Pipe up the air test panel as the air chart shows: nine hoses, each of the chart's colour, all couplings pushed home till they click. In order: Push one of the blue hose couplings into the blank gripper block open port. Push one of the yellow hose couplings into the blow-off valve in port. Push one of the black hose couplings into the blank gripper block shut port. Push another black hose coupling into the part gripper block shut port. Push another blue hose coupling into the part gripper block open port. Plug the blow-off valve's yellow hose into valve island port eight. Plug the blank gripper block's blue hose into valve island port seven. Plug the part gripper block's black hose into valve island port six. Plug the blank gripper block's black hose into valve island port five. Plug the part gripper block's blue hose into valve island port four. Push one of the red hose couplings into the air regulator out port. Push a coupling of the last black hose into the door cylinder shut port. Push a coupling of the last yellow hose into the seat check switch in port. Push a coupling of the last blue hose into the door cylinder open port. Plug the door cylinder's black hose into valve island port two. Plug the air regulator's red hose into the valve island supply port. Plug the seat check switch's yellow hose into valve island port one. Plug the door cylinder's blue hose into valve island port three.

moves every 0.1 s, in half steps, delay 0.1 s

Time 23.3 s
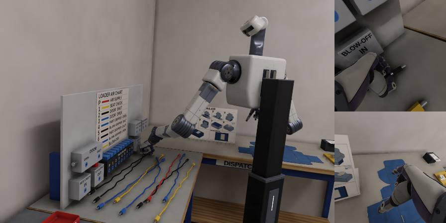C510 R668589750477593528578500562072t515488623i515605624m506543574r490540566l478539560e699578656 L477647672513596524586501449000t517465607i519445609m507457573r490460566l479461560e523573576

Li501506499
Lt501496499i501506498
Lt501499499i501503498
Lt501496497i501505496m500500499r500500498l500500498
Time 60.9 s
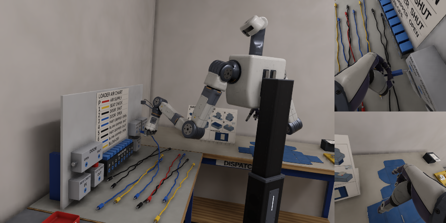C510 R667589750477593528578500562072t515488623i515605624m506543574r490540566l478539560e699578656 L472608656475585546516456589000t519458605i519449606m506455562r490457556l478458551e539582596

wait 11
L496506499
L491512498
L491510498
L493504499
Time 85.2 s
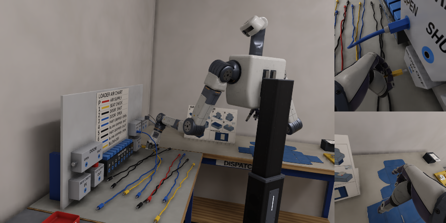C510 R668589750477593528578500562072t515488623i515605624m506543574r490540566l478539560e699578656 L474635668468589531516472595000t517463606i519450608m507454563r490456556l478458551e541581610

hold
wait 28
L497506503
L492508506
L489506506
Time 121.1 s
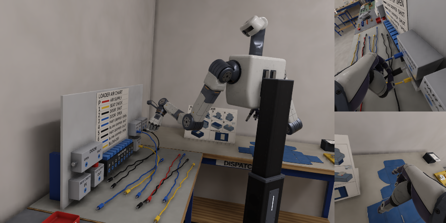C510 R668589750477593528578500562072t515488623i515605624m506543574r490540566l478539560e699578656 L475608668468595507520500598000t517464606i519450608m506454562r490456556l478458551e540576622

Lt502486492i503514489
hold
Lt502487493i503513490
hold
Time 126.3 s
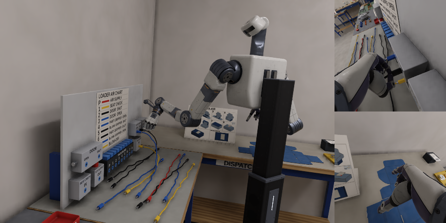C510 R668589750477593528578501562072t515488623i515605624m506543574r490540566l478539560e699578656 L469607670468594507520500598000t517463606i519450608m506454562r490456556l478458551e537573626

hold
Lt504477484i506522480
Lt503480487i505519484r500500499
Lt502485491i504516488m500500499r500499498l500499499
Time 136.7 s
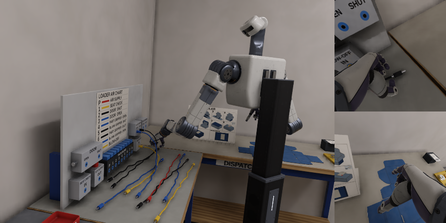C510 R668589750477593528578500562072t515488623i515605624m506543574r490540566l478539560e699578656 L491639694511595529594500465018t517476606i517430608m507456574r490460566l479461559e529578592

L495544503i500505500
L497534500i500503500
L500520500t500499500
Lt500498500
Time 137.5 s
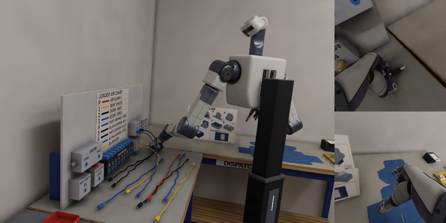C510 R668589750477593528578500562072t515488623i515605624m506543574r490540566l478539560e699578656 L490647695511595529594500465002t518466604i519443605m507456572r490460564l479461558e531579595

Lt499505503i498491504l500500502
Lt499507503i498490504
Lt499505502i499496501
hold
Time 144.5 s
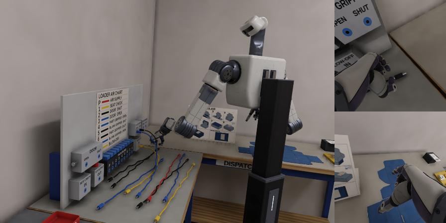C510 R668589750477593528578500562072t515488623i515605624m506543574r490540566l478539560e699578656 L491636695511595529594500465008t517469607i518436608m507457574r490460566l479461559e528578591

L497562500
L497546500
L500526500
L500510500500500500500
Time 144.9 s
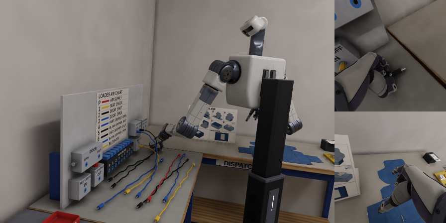C510 R667589750477593528578500562072t515488623i515605624m506543574r490540566l478539560e699578656 L490647695511595529593500465008t517469607i518436608m507457574r490460566l479461559e530579594

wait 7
Lt499501500
Lt499499500i500503500
Lt500496500i501505500
L498500499i501505500
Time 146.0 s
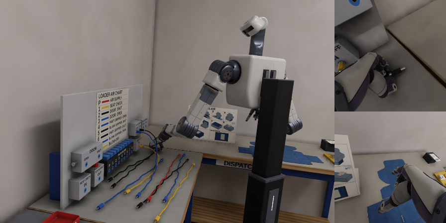C510 R668589750477593528578500562072t515488623i515605624m506543574r490540566l478539560e699578656 L490647695511595529593500465008t517469606i518437608m507457574r490460566l479461559e530579595

Lt500496500i501505500
Li501505500
Lt500498500i500505500
Lt500503500i500505500
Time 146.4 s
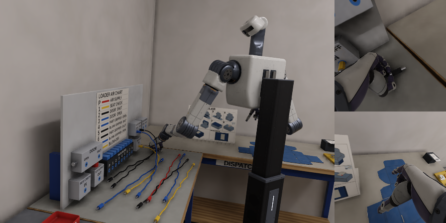C510 R668589750477593528578500562072t515488623i515605624m506543574r490540566l478539560e699578656 L490647695511595529594500465000t518465606i519444608m507457574r490460566l479461559e530579594

Li500505499
L502498501i501505499
L502494501i501505498
L502486501t500498500i501502499
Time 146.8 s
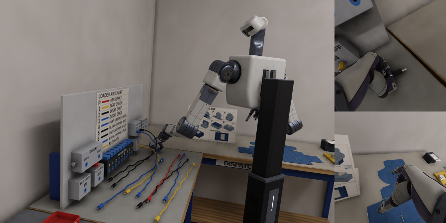C510 R668589750477593528578500562072t515488623i515605624m506543574r490540566l478539560e699578656 L490647695511595529594500465000t518468606i519449608m507457574r490460566l479461559e530579594

L500478500t501490496i502508495m500500498r500500498l500500498
L500470500t501486494i502511492m500500497r500500497l501500497
L500462500t501487494m500500497r500500497
L498452499i503512492m500500497r500500497l501499497
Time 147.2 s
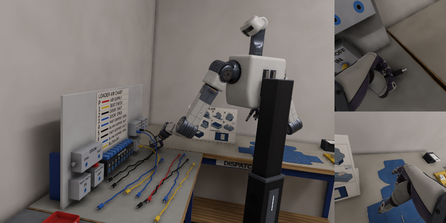C510 R668589750477593528578500562072t515488623i515605624m506543574r490540566l478539560e699578656 L490643695511595529594500465000t518465606i519449608m507456572r490460564l479461558e529578593

L498462499m500500497r500500497
L498482499t501488494m500500497r500500497l500500498
Lm500500497r500500497l500500498
Lm500500497l500500498
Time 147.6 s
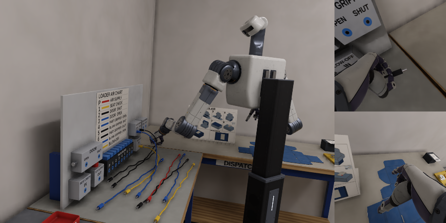C510 R668589750477593528578500562072t515488623i515605624m506543574r490540566l478539560e699578656 L490636694511595529594500465000t518465606i519450608m507456569r490460560l479460555e528578591

Lm500500497r500499498l500499498
Lm500500497r500499498l500499498
hold
Lm500499498r499499499l500499499
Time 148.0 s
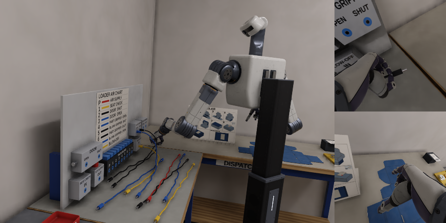C510 R668589750477593528578500562072t515488623i515605624m506543574r490540566l478539560e699578656 L490636694511595529594500465000t518465606i519450608m507456565r490459558l479459552e528578591

hold
Lr500498499
hold
L502482501500494500500e497498500
L505456504500484500500e502500504
L508440509503468500500
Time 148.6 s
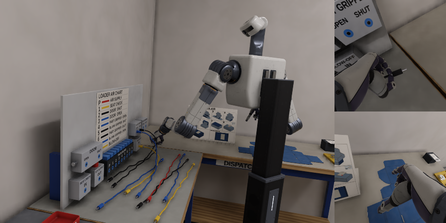C510 R667589750477593528578500562072t515488623i515605624m506543574r490540566l478539560e699578656 L490634695510595529594500467000t518465606i519450608m507455563r490457556l478458551e528578591

L514444515503448500500t501486493i503513491
L518454516503434500500t502484491i504515489
L518456519503428500500t502481489i504517486e554514577
L517460517503430500500t503479487i505519484e523496576
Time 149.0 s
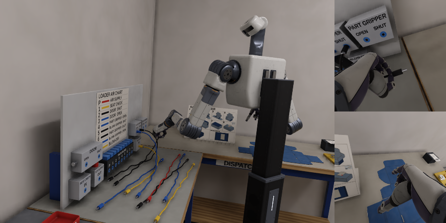C510 R668589750477593528578500562072t515488623i515605624m506543574r490540566l478539560e699578656 L492622697497594533600500509000t518464606i519450608m507455563r490457556l478458551e538581602

L515460519503430500500t503477485i505521482e494482577
L508462515504430495500t503476483i506522480e482474578
L502466510506430490500e496476577
L495470506512432481500t503476483e511480569
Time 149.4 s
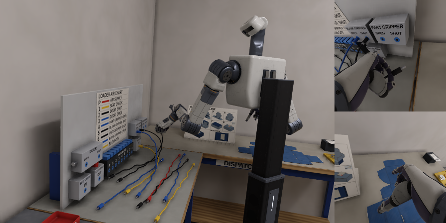C510 R667589750478593528578500562072t515488623i515605624m506543574r490540566l478539560e699578656 L494615700485593533587497549000t518463606i520451607m507455563r490457556l478458551e537578613

L490474499517436478500e518484556
L486476495521440476500t503476483e514486542
L483478493525440477500t503477485i505521482
L476480494528440480500t502481489i504518486m500499499r499499499l500499499
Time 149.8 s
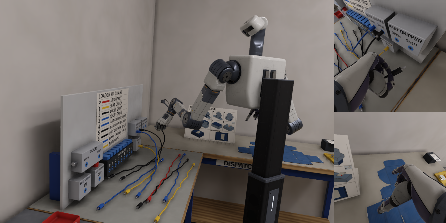C510 R668589750477593528578500562072t515488623i515605624m506543574r490540566l478539560e699578656 L492610700484591538557477579000t518463606i519450607m507455563r490457556l478458551e540575624

L470484498530440484500t501485492i503515490m500499498r499499498
L463492502523454489500t501488493i503513491
L459504507514474493500m499500500r500500499
L468508506505490497500r500500501
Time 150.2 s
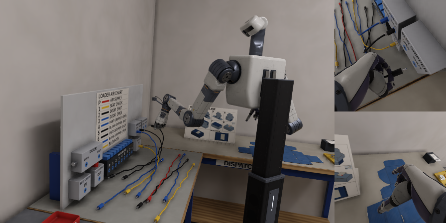C510 R668589750477593528578500562072t515488623i515605624m506543574r490540566l478539560e699578656 L485608700479586547522458588000t518464607i519450608m507454561r490456554l478457550e542573630

L482506503l500501501
Lm500500501
hold
Ll501500500
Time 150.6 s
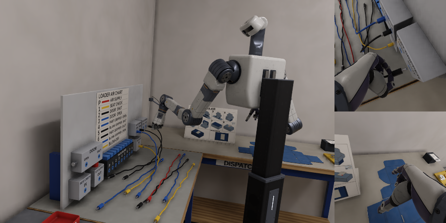C510 R667589750477593528578500562072t515488623i515605624m506543574r490540566l478539560e699578656 L482609701478585548520456588000t518464607i519450608m506455562r490457556l477458551e540571632

hold
hold
hold
hold
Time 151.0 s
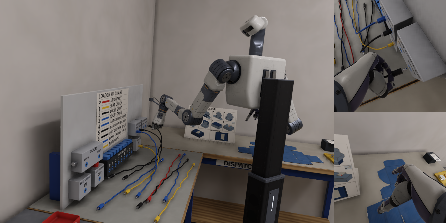C510 R668589750477593528578500562072t515488623i515605624m506543574r490540566l478539560e699578656 L482609701478585548520456588000t518464607i519450608m506455562r490456556l478458551e540571632

hold
hold
hold
hold
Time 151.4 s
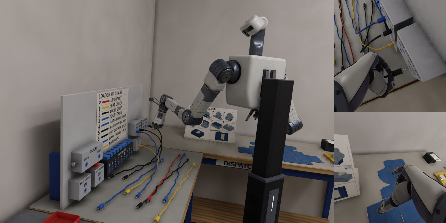C510 R668589750477593528578500562072t515488623i515605624m506543574r490540566l478539560e699578656 L482608701478585548520456588000t518464607i519450608m506455562r490456556l478458551e540571632

hold
hold
hold
hold
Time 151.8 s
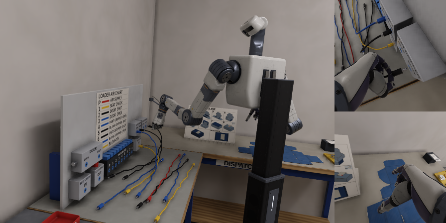C510 R668589750477593528578500562072t515488623i515605624m506543574r490540566l478539560e699578656 L482609701478585548520456588000t518464607i519450608m506455562r490456556l478458551e540571632

hold
hold
hold
hold
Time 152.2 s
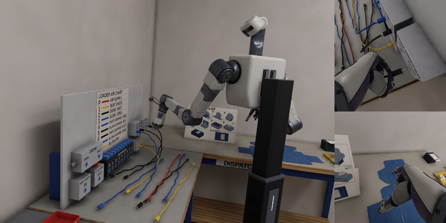C510 R668589750477593528578500562072t515488623i515605624m506543574r490540566l478539560e699578656 L482609701478585548520456588000t518464607i519450608m506455562r490456556l478458551e540571632

hold
hold
hold
hold
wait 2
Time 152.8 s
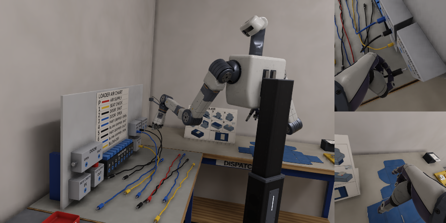C510 R668589750477593528578500562072t515488623i515605624m506543574r490540566l478539560e699578656 L482609701478585548520456588000t518464607i519450608m506455562r490456556l478458551e540571632

hold
hold
hold
hold
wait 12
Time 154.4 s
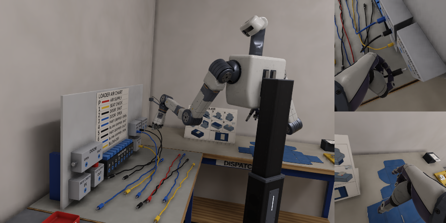C510 R668589750477593528578500562072t515488623i515605624m506543574r490540566l478539560e699578656 L482609701478585548520456588000t518464607i519450608m506455562r490456556l478458551e540571632

L496504502
L492506503
L489506504
L490502502
L490498502
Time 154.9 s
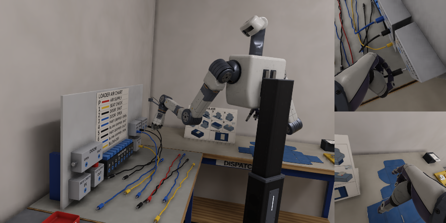C510 R668589750477593528578500562072t515488623i515605624m506543574r490540566l478539560e699578656 L481609702478585548520456588000t518464607i519450608m506455562r490456556l478458551e539571632

L492496501
L493494502
L493492502
hold
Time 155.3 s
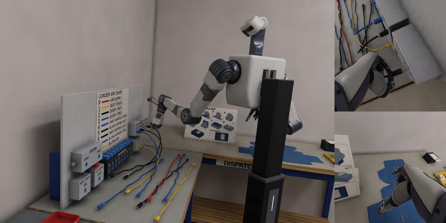C510 R668589750477593528578500562072t515488623i515605624m506543574r490540566l478539560e699578656 L479609702478585548520456588000t518464607i519450608m506455562r490456556l478458551e538570633

L496496502t502484491i504515488
L496498502t502482489i504517486
Lt503479487i505519484
Lt503477485i505521482
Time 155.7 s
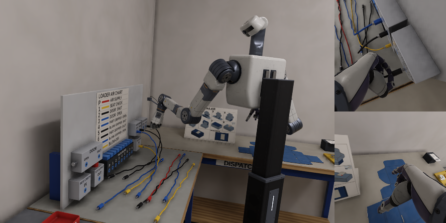C510 R668589750477593528578500562072t515488623i515605624m506543574r490540566l478539560e699578656 L479608702478585548520456588000t518464606i519450608m506455562r490456556l478458551e538569633

Lt504475483i506522480
Lt504475482i506523479
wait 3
L492496501
L487492502
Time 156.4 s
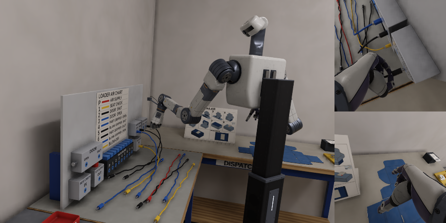C510 R668589750477593528578500562072t515488623i515605624m506543574r490540566l478539560e699578656 L479608702478585548520456588000t518463606i519450608m506454562r490456556l478458551e538569633

L479494503
L475498504
L472500505
L475498504
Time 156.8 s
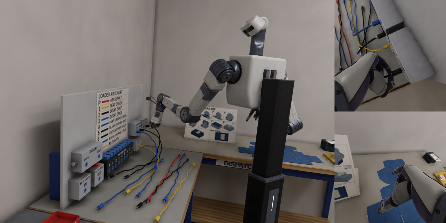C510 R668589750477593528578501562072t515488623i515605624m506543574r490540566l478539560e699578656 L477607703479585547520456588000t518463606i519450608m506454562r490456556l478458551e536568634

L479500503
L482500503
L492500501
L504500498
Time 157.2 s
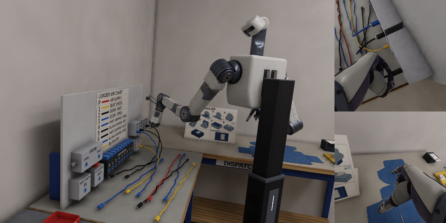C510 R668589750477593528578501562072t515488623i515605624m506543574r490540566l478539560e699578656 L476607703479585547520456588000t518463606i519450608m506454562r490456556l478458551e536567635

hold
L504500498
Lt503478485i505520482
Lt502482489i504517486m500500499r500499499l500499499
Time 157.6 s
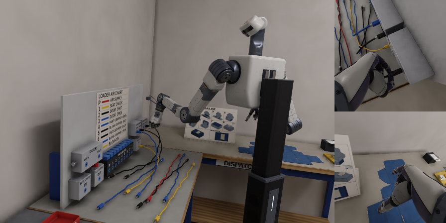C510 R667589750477593528578500562072t515488623i515605624m506543574r490540566l478539560e699578656 L477607703478585548520456588000t518463606i519450608m506454562r490456556l478458551e537568634

Lt501486492i503514490
Lt502484490i504516487r500500499
Lt502481488i504518485r500501500l500501501
Lt502485491i504515489l500501500
Lm500500501
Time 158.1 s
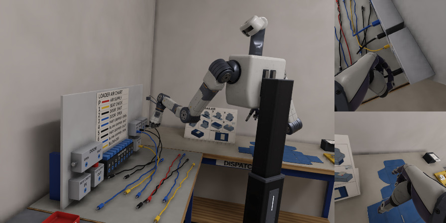C510 R667589750477593528578500562072t515488623i515605624m506543574r490540566l478539560e699578656 L477607703478585548520456588000t518463607i519450608m506455561r490457555l477458550e537568634

Lt502483490i504516487l501500500
Lt502481488i504518485
Lt503479486i505520483l501500501
Lt503477484i505521481
Lt504475482i506523479
Lt504475481i506523478
hold
hold
hold
hold
Lt504475482
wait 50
Li506523479
Lt502483489i503514487m500501503r500501502l500501501
Lt500499497i500495497m500503505r500501504l501502505
Lt499511500i497481499m500501507r500502509l500501505
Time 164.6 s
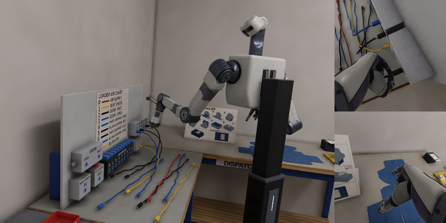C510 R667589750477593528578500562072t515488623i515605624m506543574r490540566l478539560e699578656 L477607703478585548520456588000t518463606i520450608m506455564r490458557l478459551e537568634

Lt499514501i497480500m500500509r500501505l501502507
Lt499514502i497484501
Lt500506500i499495500m500500504r500500502
Lt500501499
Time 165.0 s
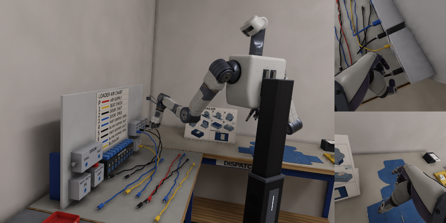C510 R668589750477593528578500562072t515488623i515605624m506543574r490540566l478539560e699578656 L477607703478585548520456588020t517478607i517428607m506456574r490459563l479461559e537568634

Lr500500502
L500498497t500499500i500501500
L501490493499500502500r500501501
L502480489489500504500
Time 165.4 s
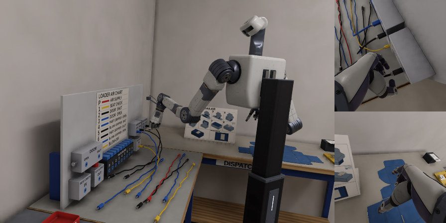C510 R667589750477593528578500562072t515488623i515605624m506543574r490540566l478539560e699578656 L477607702478585548520456588019t517477606i517429607m506456574r490459565l479461559e537569634

L508472485478500507500
L513462485468502515500e491488511
L522458484469504523500e496498499
L540458476492512525500
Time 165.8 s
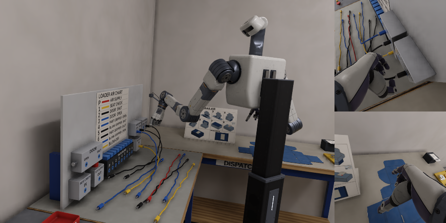C510 R667589750477593528578500562072t515488623i515605624m506543574r490540566l478539560e699578656 L479601699472590534524472593018t517476606i517430607m506456574r490460566l479461559e536567635

L563466462514520518500
L583484440517516505500
L592506423507504495500e585556434
L589532414499494492500e610548445
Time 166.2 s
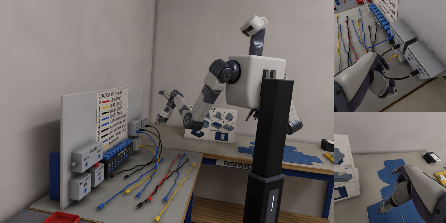C510 R667589750477593528578500562072t515488623i515605624m506543574r490540566l478539560e699578656 L494596688468585541535470589018t517476606i517430607m506456574r490460566l479461559e546579620

L581548414497488492500e608540441
L567564415494486500500e569530422
L556578416491486508500e542524409
L546592415489488509500e537518407
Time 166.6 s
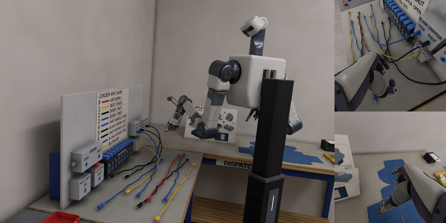C510 R668589751477593528578501562072t515488623i515605624m506543574r490540566l478539560e699578656 L507605673466587536528472592018t517476606i517430607m506456574r490460566l479461559e560584611

L539598420489488509500e542512419
L523608432484492510500e539506444
L508614448476494509500e525502474
L497598468472498507500
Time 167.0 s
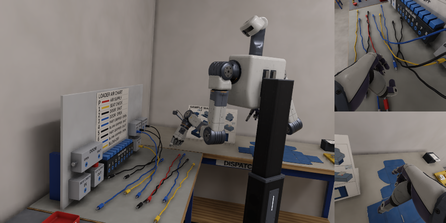C510 R668589750477593528578500562072t515488623i515605624m506543574r490540566l478539560e699578656 L512626657458587526523483596018t517476606i517430607m506456574r490460566l479461559e567587594

L495568482471498506500
L495534493480500504500
hold
L500500500
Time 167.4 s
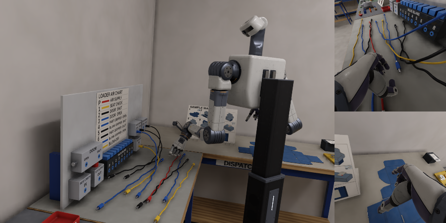C510 R667589750478593528578500562072t515488623i515605624m506543574r490540566l478539560e699578656 L511638653454588511523500597018t517476606i517430607m506456574r490460566l479461559e567587597

hold
L500500500
hold
hold
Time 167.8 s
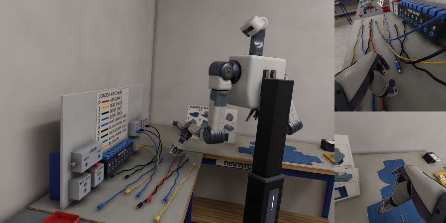C510 R668589750477593528578500562072t515488623i515605624m506543574r490540566l478539560e699578656 L511638653454588511523500597018t517476606i517430607m506456574r490460566l479461559e567587597

hold
hold
hold
hold
L482512505497500495500t500495500i500505500
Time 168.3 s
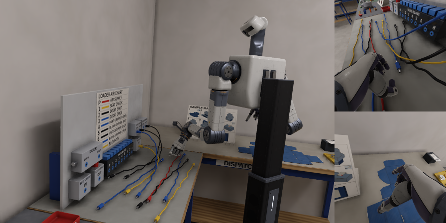C510 R668589750477593528578500562072t515488623i515605624m506543574r490540566l478539560e699578656 L511638653454588511523500597018t517476606i517430607m506456574r490460566l479461559e567587597

L461524511496500489500
L441524515496500486500i500505500
L436520515498500485500i500503500
L450516512t500499500
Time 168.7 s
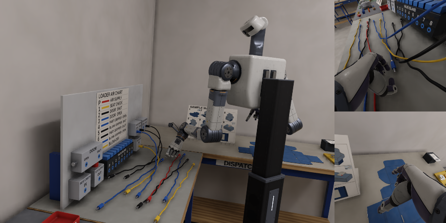C510 R668589750477593528578500562072t515488623i515605624m506543574r490540566l478539560e699578656 L505642655459591509523500597012t517472606i517434607m506457574r490460566l479461559e563586601

L471516506t500498500
L489516504t501497498i501505498m500500499
L497516500t500499500i500501500m500500501
L510512495t501496498i501505498m500500499r500500499l500500499
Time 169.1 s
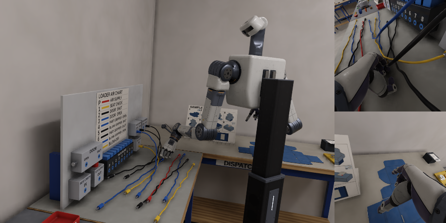C510 R667589750477593528578500562072t515488623i515605624m506543574r490540566l478539560e699578656 L498645656463593508523500597008t517469606i518437607m506457574r490460566l479461559e558585605

L523506489t500501501i500498501m500500501r500500501l500499500
L537506482r500500501
L544506477l500500501
L548504476i499497502e526506467
